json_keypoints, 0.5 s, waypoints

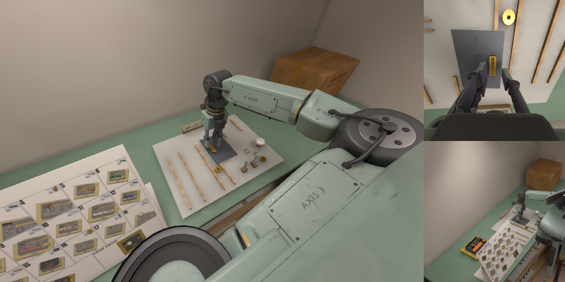R 589 -250 71, 0 9 -100, -4 99 9, 30. Base. Head -30 48. Camera 224 -39 539, 58 -34 -74, -50 -87 0
{"arm": {"points": [589.3, -260.9, 190.8, 590.3, -274.3, 69.0, 588.6, -224.7, 73.7]}, "base": [0.0, 0.0, 0.000], "head": [-0.524, 0.836]}

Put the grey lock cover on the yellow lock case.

{"arm": {"points": [587.2, -261.7, 174.2, 587.8, -276.0, 52.5, 587.1, -226.4, 56.9]}, "base": [-0.1, 0.0, 0.000]}
